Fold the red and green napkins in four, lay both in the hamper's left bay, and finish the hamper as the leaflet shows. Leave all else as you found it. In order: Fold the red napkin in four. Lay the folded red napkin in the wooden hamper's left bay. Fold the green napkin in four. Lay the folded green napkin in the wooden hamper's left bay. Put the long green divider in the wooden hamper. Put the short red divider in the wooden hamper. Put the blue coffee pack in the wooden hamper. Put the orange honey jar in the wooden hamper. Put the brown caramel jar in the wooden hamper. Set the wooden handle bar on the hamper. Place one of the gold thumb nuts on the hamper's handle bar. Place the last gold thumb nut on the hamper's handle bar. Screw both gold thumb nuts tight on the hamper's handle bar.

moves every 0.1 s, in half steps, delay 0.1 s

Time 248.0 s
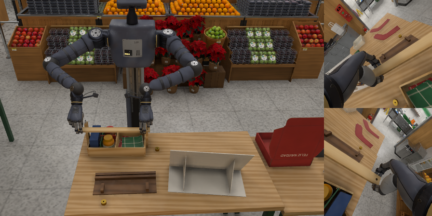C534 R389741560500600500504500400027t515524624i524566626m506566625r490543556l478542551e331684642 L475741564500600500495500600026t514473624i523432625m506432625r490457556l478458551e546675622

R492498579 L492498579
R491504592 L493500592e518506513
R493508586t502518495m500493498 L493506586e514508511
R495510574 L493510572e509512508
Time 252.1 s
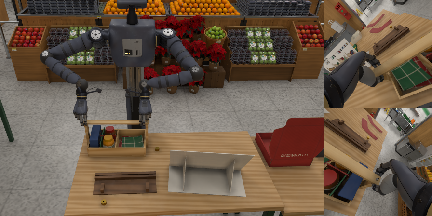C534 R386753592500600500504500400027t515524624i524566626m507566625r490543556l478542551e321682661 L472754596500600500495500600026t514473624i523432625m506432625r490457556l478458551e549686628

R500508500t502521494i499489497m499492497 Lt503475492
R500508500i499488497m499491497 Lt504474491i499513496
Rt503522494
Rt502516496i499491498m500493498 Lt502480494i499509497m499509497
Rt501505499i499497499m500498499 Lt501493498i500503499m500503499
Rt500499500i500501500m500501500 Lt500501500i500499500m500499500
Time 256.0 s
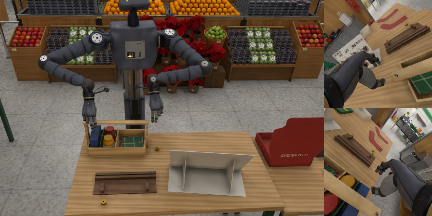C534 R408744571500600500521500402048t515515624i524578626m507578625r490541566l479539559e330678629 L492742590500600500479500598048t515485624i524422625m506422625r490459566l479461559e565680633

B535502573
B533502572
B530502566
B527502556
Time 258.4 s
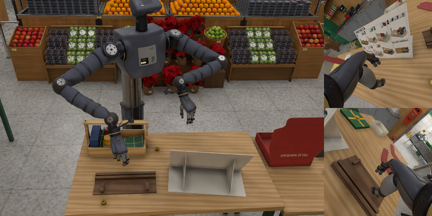C534 R450762520500600500544500410048t515515624i524578626m507578625r490541566l479539559e371680569 L536742589500600500445500584048t515485624i524422625m506422625r490459566l479461559e589680655

R453562428500512500500
R454562430497512500500e528526489
R456562428497512500500
R454560427499512501500
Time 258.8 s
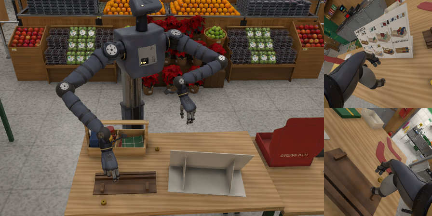C534 R440775504500600501537500407048t515515624i524578626m507578625r490541566l479539559e375685568 L536742589500600500445500584048t515485624i524422625m506422625r490459566l479461559e589680655

R456558431500510500500
R464546439499508499500
R473532453497506500500
R486516475499504501500
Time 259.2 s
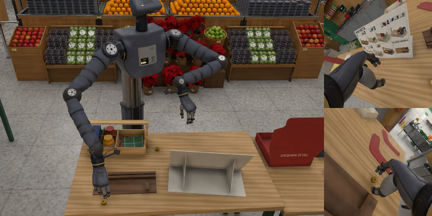C534 R430787489501600500530500404048t515515624i524578626m507578625r490541566l479539559e384692565 L536742589500600500445500584048t515485624i524422625m506422625r490459566l479461559e589680655

hold
hold
hold
R500512492
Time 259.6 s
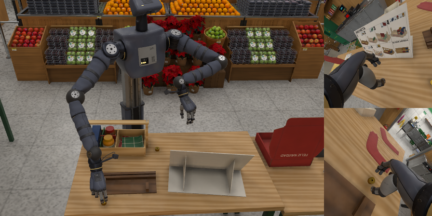C534 R429789486500600500528500404048t515515624i524578626m507578625r490541566l479539559e387693564 L536742589500600500445500584048t515485624i524422625m506422625r490459566l479461559e589680655

R500526483
R500540486
R500544494
R500536500
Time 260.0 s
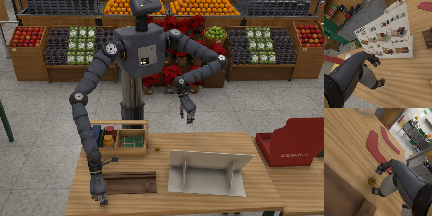C534 R429794484500600500528500404048t515515624i524578626m507578625r490541566l479539559e393696563 L536742589500600500445500584048t515485624i524422625m506422625r490459566l479461559e589680655

R500522500
R499510499
hold
hold
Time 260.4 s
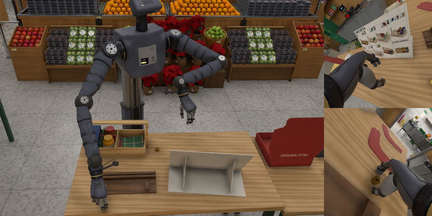C534 R429800484500600500528500404048t515515624i524578626m507578625r490541566l479539559e398700563 L536742589500600500445500584048t515485624i524422625m506422625r490459566l479461559e589680655

hold
Rt500508500i500491500m500492500
Rt500512500i500487500m500488500
Rt500512500i500487500m500488500
Rt500511500
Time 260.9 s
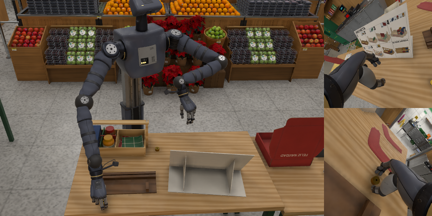C534 R429800484500600500528500404036t515521624i524571626m507572625r490541566l479539559e398700563 L536742589500600500445500584048t515485624i524422625m506422625r490459566l479461559e589680655

Rt500496500i500495500m500495500
Rt501505498i499494498m500497498r500500499
Rt503522492i498486495m499490495r500500497l500501498
Rt505538484i497482492m499485492l501500497
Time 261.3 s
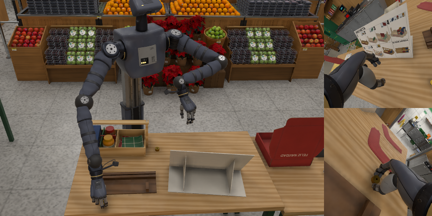C534 R429800484500600500528500404024t514525624i524564626m506564625r490541566l479539559e398700563 L536742589500600500445500584048t515485624i524422625m506422625r490459566l479461559e589680655

R500496500t505540482i497480492m499483493r500500497
R500488500t506539481i496478491m499482492r500500497l501501498
R500474500t506538482r500500497l501500498
R499458501t506535485i496480492m500483492r500500497l500500498
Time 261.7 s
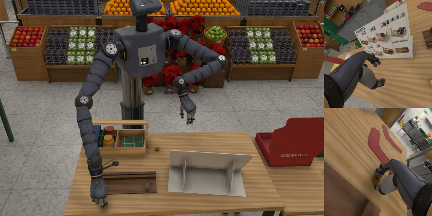C534 R429799484500600500528500404018t513530623i525563625m506563624r490541563l479539556e397699563 L536742589500600500445500584048t515485624i524422625m506422625r490459566l479461559e589680655

R499448501t506531488i497481493m501485493r500500497l500500498
R499450501t505528489i498483494m501487494l500500498e465464496
R500464500t505524491i497486495m499489495r500501497l500501498
Rt504521493i498488496m499491496l500501498
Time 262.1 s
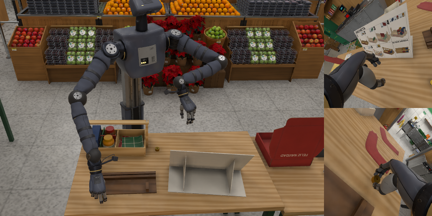C534 R428789484500600500528500404019t513529624i524562625m507563624r490541559l479540554e390693562 L536742589500600500445500584048t515485624i524422625m506422625r490459566l479461559e589680655

R501496501t504519494
Rt504518495r499501498l500501499
Rt504519494
R503494508500496500500t504520494l500501499 L496506501500504500500
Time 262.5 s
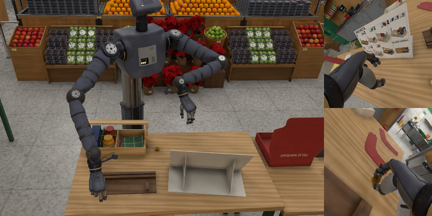C534 R428788484500600500528500404019t514528624i525563625m506562624r490542557l479541552e388692562 L536742589500600500445500584048t515485624i524422625m506422625r490459566l479461559e589680655

R513484521500488500500 L486516503500510500500
R523470539500480500500t503523492i497487495m500491496r500501500 L472530503500520500500
R534456556500470500500t503524492m500490496 L459542502500528500500
R540448568500464500500i497486495 L453550502500532500500
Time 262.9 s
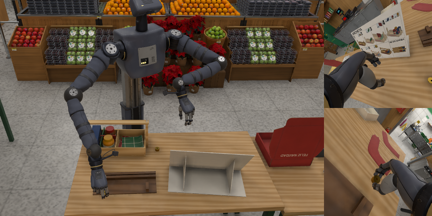C534 R431784488500600500536500407019t515528624i525562625m506562624r490542556l478542551e384689563 L533746589500600500452500588048t515485624i524422625m506422625r490459566l479461559e588682655

R543444570501462499500t504525491 L452554500500534500500e486522489
R543444570501462499500 L452552500499536501500e484518487
R543442570501462499500 L455552500499534501500e484518487
R544442572500462500500 L455552500499534501500e483520486
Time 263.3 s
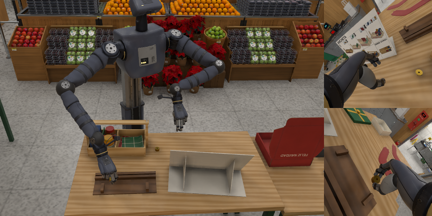C534 R440773502500600499559499419019t514528624i524562625m506562624r490543556l478542551e375680566 L523757589500600501475500597048t515485624i524422625m506422625r490459566l479461559e585687652

R543444573500462500500 L455552500500534500500
R544444572503462500500t504524492 L452554500500534500500
R543444570503462500500 L452552500499534501500
R546442570501462499500t504523493i497487496 L453552499499534501500
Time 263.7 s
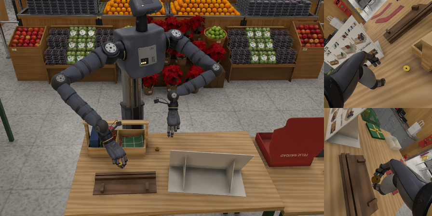C534 R449761517500600499579500439019t514528624i524562625m506562624r490543556l478542551e370673568 L513769589501600501501499600048t515485624i524422625m506422625r490459566l479461559e581691649

R546444570500464500500 L453554502500534500500e472518478
R546446570501464501500t503522493m500491496 L452556503500534500500e469516475
R543448568503462500500 L452554503499534501500e466518475
R537454559501466499500t502521493 L458548503499530501500
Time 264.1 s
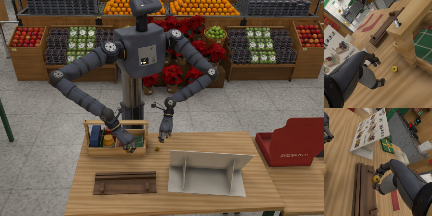C534 R458749532500600499593500462019t515528624i523563626m506562624r490543556l478542551e368669569 L503780589501600500526500597048t515485624i524422625m506422625r490459566l479461559e574695644

R529462548501474499500t502520494i498487496 L467536502500524500500
R519474532500484500500i498488496m500492497 L480522500500516500500
R510488515 L493508501
hold
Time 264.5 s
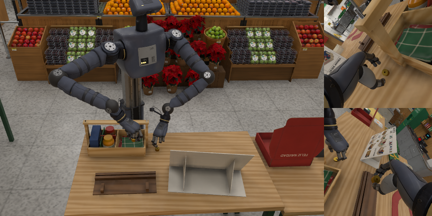C534 R464741542500600499598500481019t514528624i524563626m506562624r490543556l478542551e368668568 L495789590501600500543500590048t515485624i524422625m506422625r490459566l479461559e569698640

hold
Rt503519494 L500500500
L499504496
L494510489
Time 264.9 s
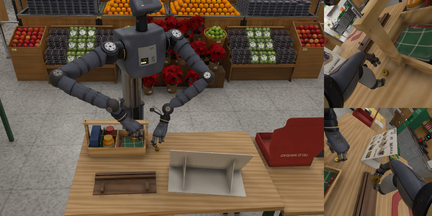C534 R465741543500600499598500481020t514528624i523563626m506563624r490543556l478542551e368668568 L495789590500600500544500590048t515485624i524422625m506422625r490459566l479461559e569698640

Rt503520494 L491524486
L496542490e480536511
L499544496e485542521
R500498500 L503534500e489530517
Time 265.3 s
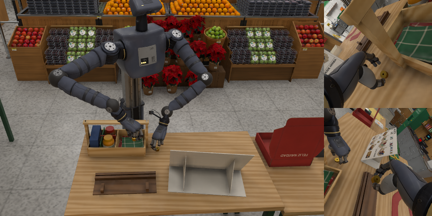C534 R465741543500600499598500481019t514528624i524563626m506563624r490543556l478542551e368668568 L494794587500600500544500590048t515485624i524422625m506422625r490459566l479461559e566702640

L503522500e492516509
L501516501e494510506
L500510503e497506503
L500504500
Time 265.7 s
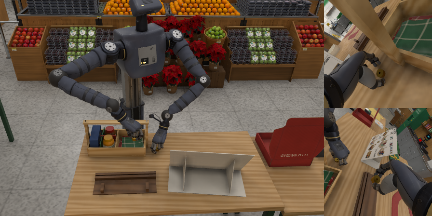C534 R465740543500600499598500481019t514528624i524563626m506563624r490543556l478542551e368668568 L494800587500600500544500590048t515485624i524422625m506422625r490459566l479461559e564707642

hold
hold
hold
Lt500492500i499508500m500508500
Lt500488500i499512500m500512500
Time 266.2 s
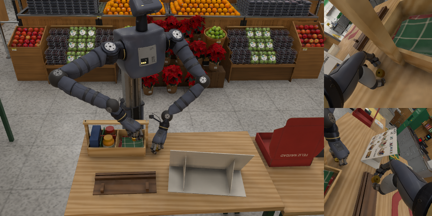C534 R465741543500600499598500481019t514528624i524563626m506563624r490543556l478542551e368668568 L494800587500600500544500590048t515485624i524422625m506422625r490459566l479461559e563707642

Lm500512500
Lt500497500i500510500m500510500
Lt501491498i500503499m500504498r500500499l500500499
Lt502476492i499510497m499510495r500500497l500500498
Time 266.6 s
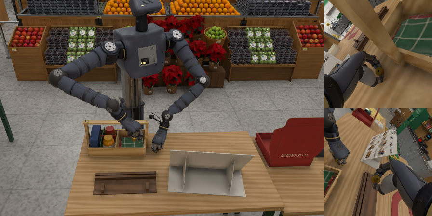C534 R465741543500600499598500481019t514528624i524563626m506563624r490543556l478542551e368668568 L494800587500600500544500590024t515475624i524435625m506435625r490459566l479461559e563707642

Lt504462484i498516494m499516492l500500497
Lt504462482i497519493m499519491r500500497
L499496501i497521492m500520491r500500497l501499498
L499488501t503464483i497522492m500521491r500500497l501499498
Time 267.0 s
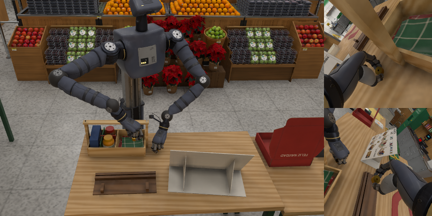C534 R465741543500600499598500481019t514528624i524563626m506563624r490543556l478542551e368668568 L494800587500600500544500590018t516469623i523435624m505436624r490460563l478460557e563707642

L500474500r500500497l501499498
L503458500t503464483i496520493m498520491r500500497l500500498
L503448500t503467485i496516494m497517492l500500498
L501452501t503472489i496513496m497515494r500499497l500500498
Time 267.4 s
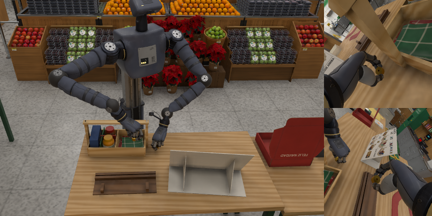C534 R465741543500600499598500481019t514528624i524563626m506563624r490543556l478542551e368668568 L495794587500600500544500590019t515470623i525437625m508436625r490460560l479460554e566704642

L501466501t503475491i497512496m498513495l500499498
Lt503478492m499513494r500499498l500499498
L500496500t502480493i498512496m499512495r500499498
Li498511496m499511495
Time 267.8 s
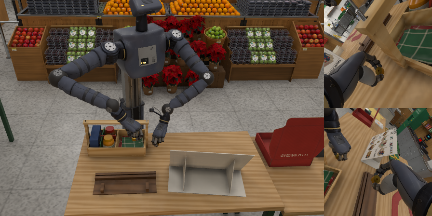C534 R465741543500600499598500481019t514528624i524563626m506563624r490543556l478542551e368668568 L495788588500600500544500590019t516470624i524436625m506436625r490459557l478459551e569700641

Rm499491496 Lt501478492i498512496m499512495r500499499
R501500501500496500500 L507490501500498500500t501475491i498513495m500513494r500499499e507490499
R506498503500490500500 L521472504500492500500t502474490e520480506
R509498503500482500500 L540450505500486500500i498514495e537470517
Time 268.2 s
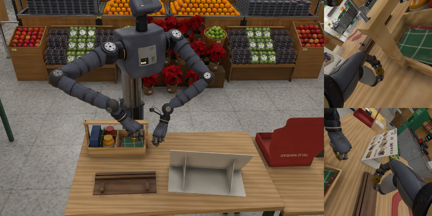C534 R465741543500600499599500483019t514528624i523563626m506562624r490543556l478542551e368668568 L496786588500600500542500591019t516470624i524436625m506437625r490457556l478458551e569700641

R511496506500474500500t502521493 L554432508500480500500e550460527
R513496507500468500500 L562426511500474500500e551460534
R513498507500466500500 L564430512500470500500e547464538
R511500508501466501500i499488496 L564438512500466500500e540472539
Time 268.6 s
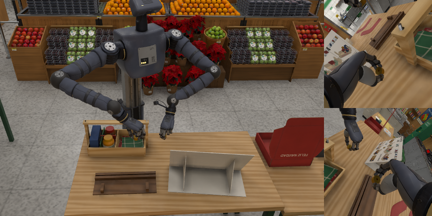C534 R467740544500600499600500504019t514528624i523563626m505562624r490543556l478542551e371669566 L507772589500600500527500596019t516471624i525437625m506437625r490457556l478458551e578692647

R513500507500466500500 L561448512500464500500e534478539
R511500506500468500500 L561452515500462500500e530480538
R511498506500468500500 L559452517500462500500
R511498506500466500500 L559452517501462499500
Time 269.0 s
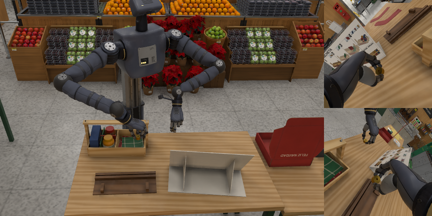C534 R470740545500600500596500528019t513528624i525562626m506562624r490543556l478542551e376671563 L521761592500600499500501600019t516471624i525437625m506437625r490457556l478458551e586687655

R513498507500466500500 L562452517501462499500
R513498507500468500500e528502483 L561452515500462500500
R513498507500468500500 L558454512500462500500
R511498506500470500500t503520494 L557454511500464500500e514476523
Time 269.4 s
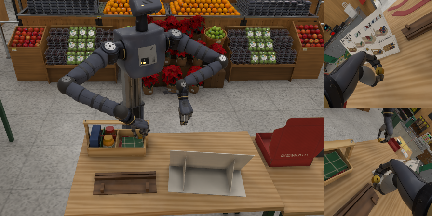C534 R473740546501600500586500551019t513528624i525562626m506562624r490543556l478542551e381673560 L534751596500600499472501596019t516470624i525437625m506437625r490457556l478458551e592683664

R509498503500476500500 L557454514501464499500e516472521
R504498501500486500500 L551458514501466499500e513476518
L538466510500474500500e509480514
L523480508500484500500e504490510
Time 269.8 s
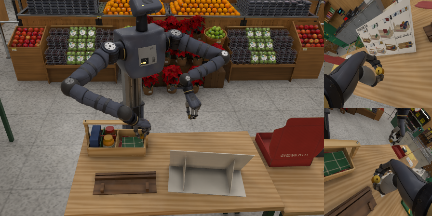C534 R474740547501600500578500563019t513528624i525562625m506562624r490543556l478542551e386674557 L545742598500600500448500586019t516470624i525437625m506437625r490457556l478458551e595678669

R500500500 L510490504
R500500500t504519494i497489496
hold
hold
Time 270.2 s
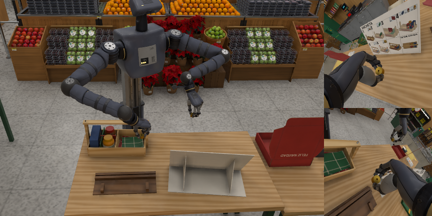C534 R474740547501600500578500563019t514528624i524562625m506562624r490543556l478542551e386674557 L547740599500600500444500583019t516470624i525437625m506437625r490457556l478458551e596676670

hold
Rt503521493i498487495
hold
hold
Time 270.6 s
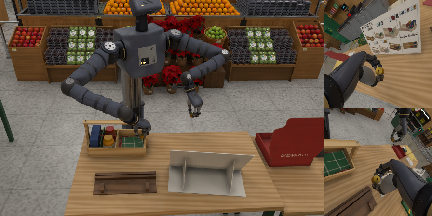C534 R474740547501600500578500563019t514528624i524562625m506562624r490543556l478542551e386674557 L547740599500600500444500583019t516470624i525437625m506437625r490457556l478458551e595676670

R497500500t503522493m500491496 B496500500
B485500500
B470500499
R496494510 B456500498
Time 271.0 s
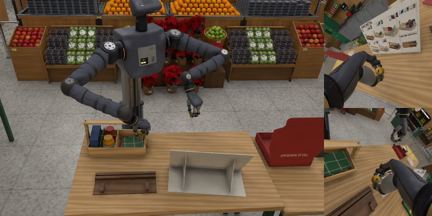C534 R473741549500600500578499563019t514528624i524562625m506562624r490543556l478542551e385674559 L546740601500600500444500583019t516470624i525437625m506437625r490457556l478458551e594676673

B447500498
B443500499
B445500499
B452500499
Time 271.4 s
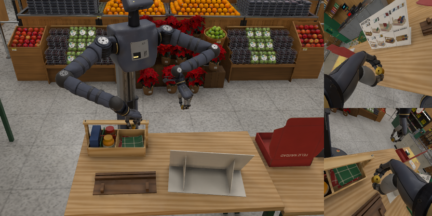C534 R459739570501600500578500563019t514528624i524562625m506562624r490543556l478542551e373674577 L532739622501600499444501583019t516470624i525437625m506437625r490457556l478458551e583676690

L507504490501498501500 B463500499
B479500500
B493500497
B500500489
